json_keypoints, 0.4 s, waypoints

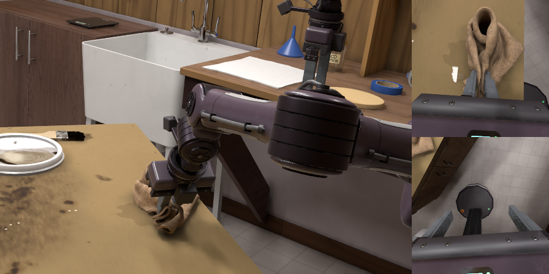R 359 -109 1165, 0 0 -100, 0 -100 0, 110. L 538 169 949, 36 -36 -86, -71 -71 0, 13. Camera 105 1173 1492, 33 -88 -34, -92 -38 11
{"right": {"points": [359.1, -109.2, 1285.5, 359.0, -44.0, 1165.6, 359.0, -174.0, 1165.4]}, "left": {"points": [494.5, 212.1, 1052.5, 526.0, 156.9, 949.3, 549.5, 180.3, 949.3]}}

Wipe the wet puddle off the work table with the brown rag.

{"right": {"points": [359.2, -108.7, 1285.4, 359.2, -43.6, 1165.5, 359.1, -173.6, 1165.4]}, "left": {"points": [504.8, 241.0, 1050.0, 537.7, 188.8, 946.3, 556.7, 207.7, 946.2]}}
